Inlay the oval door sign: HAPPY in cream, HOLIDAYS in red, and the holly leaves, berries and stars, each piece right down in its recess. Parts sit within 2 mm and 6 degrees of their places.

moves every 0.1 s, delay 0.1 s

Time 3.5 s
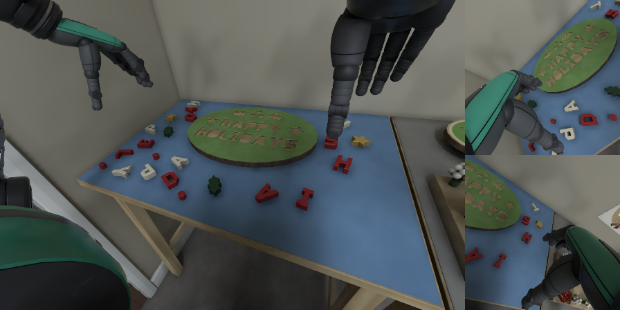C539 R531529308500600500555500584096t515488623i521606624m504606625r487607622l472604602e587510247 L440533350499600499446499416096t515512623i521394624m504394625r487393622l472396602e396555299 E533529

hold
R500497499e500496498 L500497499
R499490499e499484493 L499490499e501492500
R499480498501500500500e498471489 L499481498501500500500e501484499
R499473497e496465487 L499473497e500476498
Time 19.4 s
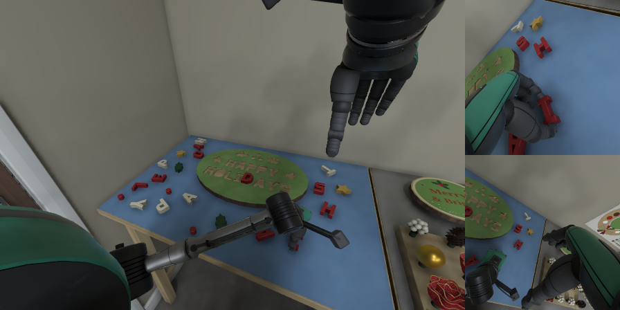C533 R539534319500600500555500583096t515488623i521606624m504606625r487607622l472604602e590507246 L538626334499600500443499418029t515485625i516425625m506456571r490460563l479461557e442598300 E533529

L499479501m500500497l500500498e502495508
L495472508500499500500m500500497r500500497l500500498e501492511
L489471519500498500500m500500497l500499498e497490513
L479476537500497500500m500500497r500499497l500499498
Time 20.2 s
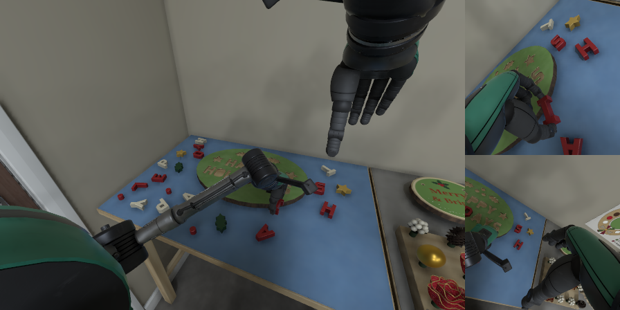C533 R539534319500600500555500583096t515488623i521606624m504606625r487607622l472604602e590507246 L525611357499600500448499414029t515485625i516426625m506456564r490459557l478459552e438591307 E533529

L466499559500496500500
L466501559501496500500r500499499
L466502559501495500500
L467502557501495500500
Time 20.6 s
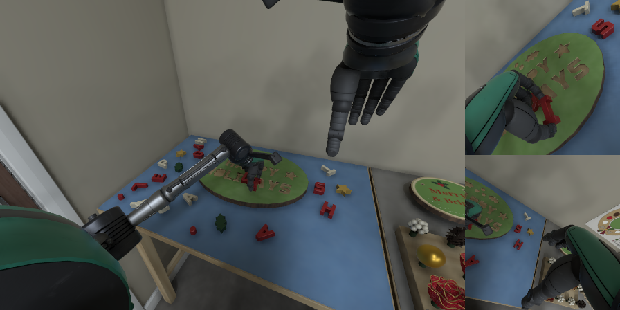C533 R539534319500600500555500583096t515488623i521606624m504606625r487607622l472604602e590507246 L511611381499600499453499412029t515485625i516426625m506455563r490458557l478459551e434585311 E533529

L469503552501495500500
L476506540
L484510526501498500500
L493512512
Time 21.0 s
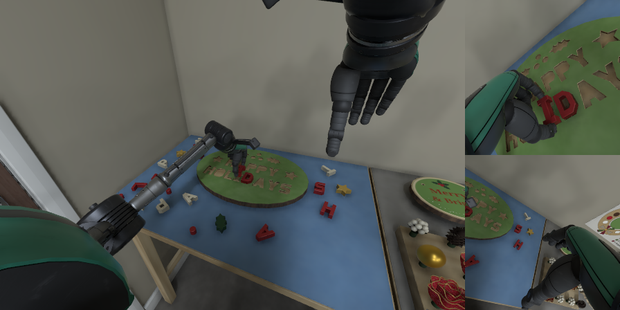C533 R539534319500600500555500583096t515488623i521606624m504606625r487607622l472604602e590507246 L500613400499600499458499409029t515485625i516426625m506455563r490458556l478459551e435581315 E533529

L498512504
L501508499t502481496r500499499
hold
hold
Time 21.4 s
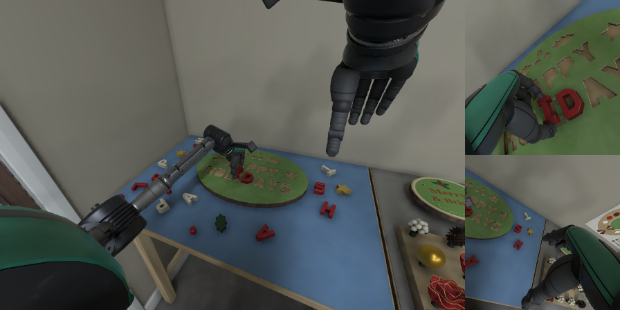C533 R539534319500600500555500583096t515488623i521606624m504606625r487607622l472604602e590507246 L499617402499600500459500409029t515485624i516425625m506455563r490457556l478459551e436581315 E533529

L500500500
hold
L500502500
L499505500500501500500
L499508500
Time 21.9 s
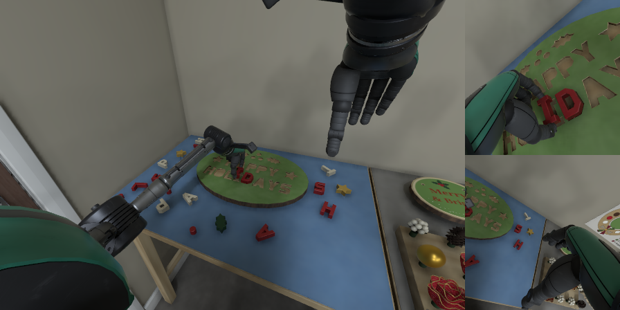C533 R539534319500600500555500583096t515488623i521606624m504606625r487607622l472604602e590507246 L499618402499600500459500409029t515485624i516425625m506455563r490457556l478459551e436582315 E533529

L499508501
L500507500
L500507500
L500506500
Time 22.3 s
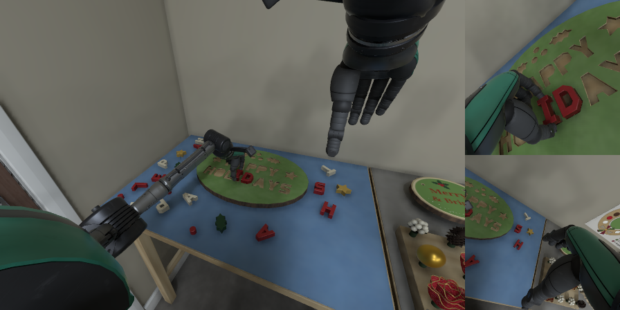C533 R539534319500600500555500583096t515488623i521606624m504606625r487607622l472604602e590507246 L499621402499600500458500409029t515485624i516425625m506455563r490457556l478459551e436582314 E533529

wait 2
L500502500
hold
Lt501486498i501513497
Lt500495500i500505500
Lt500501500i500499500
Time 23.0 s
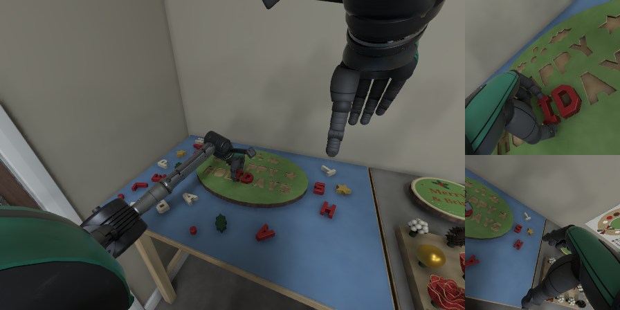C533 R539534319500600500555500583096t515488623i521606624m504606625r487607622l472604602e590507246 L499622402500600500458500409030t515485624i515425625m506455563r490457556l478459551e436583314 E533529

Lt500501500i500499500
Lt500501500i500498500
Lt500502500i500497500
Lt500505500i500493500m500500502r500501501l500501501
Lt500505500i500492500m500501506r500501502l501502503
Lt500505500i500492500r500502506l501502505
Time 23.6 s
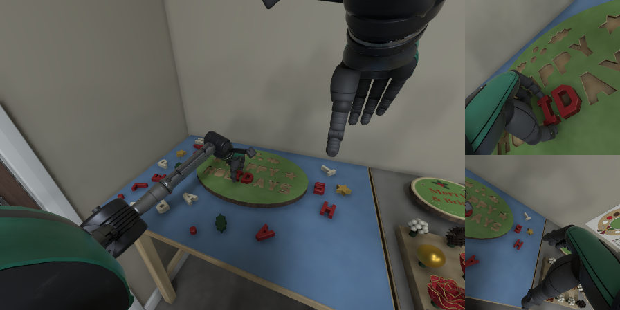C533 R539534319500600500555500583096t515488623i521606624m504606625r487607622l472604602e590507246 L499622402499600500458500409036t515488624i515420625m506455564r490458556l478459551e436583314 E533529

Lm500500506r500501504
L500499499m500500506
L500491499t499503500r500500502l500500502
L498481499t499500500i500501500m500500503r500501505l500500504
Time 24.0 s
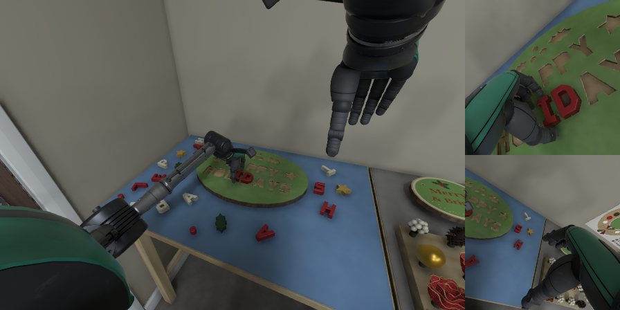C533 R539534319500600500555500583096t515488623i521606624m504606625r487607622l472604602e590507246 L499622402499600500458500409042t515492624i515414625m506456572r490459561l479461556e436583314 E533529

L490474497501499500500t500493500i500506500l500500503
L480475493501498501500t500497500i500503500e479491499
L462484487501496503500t500495500i500505500
L447492483501494505500t500501500i500499500
